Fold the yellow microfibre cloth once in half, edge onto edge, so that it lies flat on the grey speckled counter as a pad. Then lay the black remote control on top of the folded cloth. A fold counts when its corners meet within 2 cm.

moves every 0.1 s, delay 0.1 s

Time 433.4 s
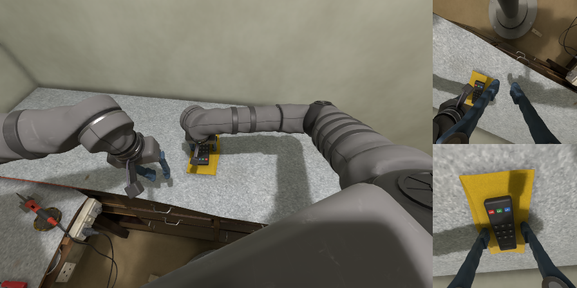C553 R482659362500594534400500500072e565594339 L455624312512598514402514488026e369554272

R500499500
R500493500
R500485500
R500473499
R501463497
R504453495
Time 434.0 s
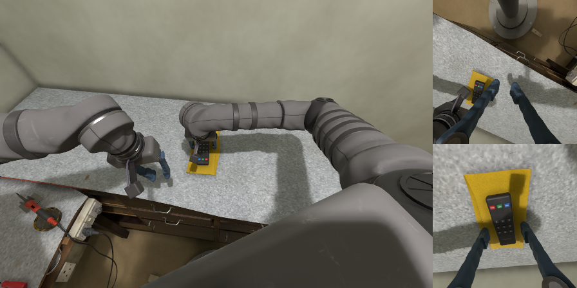C553 R482651362500594534400500500072e565590341 L455624312512598514402514488026e369554272

R507448491
R511447487
R513449483
R512459482
R511470484
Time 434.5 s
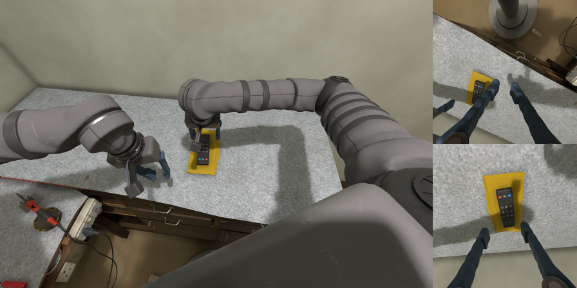C553 R486630356500594535400500500072e568576345 L455624312512598514402514488026e369554272

R507483489
hold
hold
hold
hold
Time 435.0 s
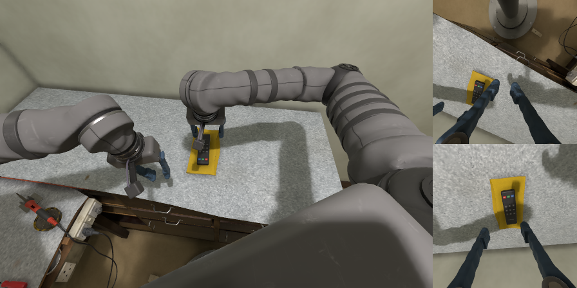C553 R488626354500594534400500500072e569572346 L455624312512598514402514487026e369554272

hold
hold
hold
hold
hold
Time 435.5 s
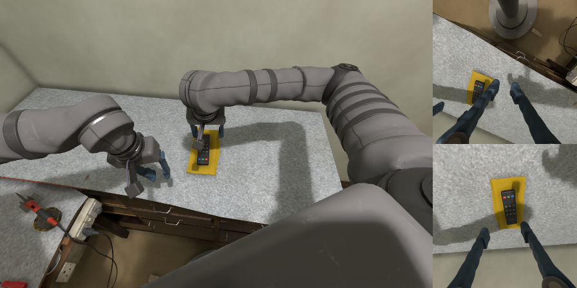C553 R488626354500594534400500500072e569572346 L455624312512598514402514487026e369554272

hold
hold
hold
hold
hold
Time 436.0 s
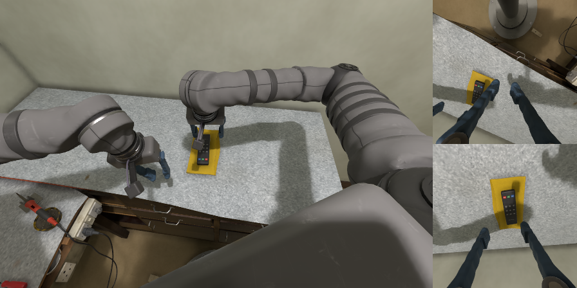C553 R488626354500594534400500500072e569572346 L455624312512598514402514488026e369554272

done
